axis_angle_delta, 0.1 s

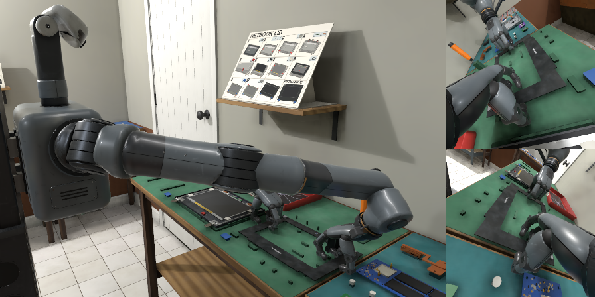R 578 -450 -2, -10 4 -99, 14 99 2, 23, tips 17 19 107, 26 74 109, 6 44 75, -13 40 67. L 571 -195 -3, -10 -3 -99, -18 98 -2, 24, tips 17 -19 107, 26 -74 109, 6 -44 74, -13 -40 67. Base. Camera -61 -906 502, 54 80 -25, 83 -56 -2

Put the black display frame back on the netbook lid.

right position: 0.0 0.0 0.0; gripper: 2.3; thumb: 0.0 0.1 0.0; index: 0.0 -0.1 0.0; middle: 0.0 0.0 0.0; ring: 0.0 0.0 0.0
left position: 0.0 0.0 0.0; gripper: 2.3; thumb: 0.0 -0.1 0.0; index: 0.0 0.1 0.0; middle: 0.0 0.0 0.0; ring: 0.0 0.0 0.0
base: 0.0 0.0 0.0
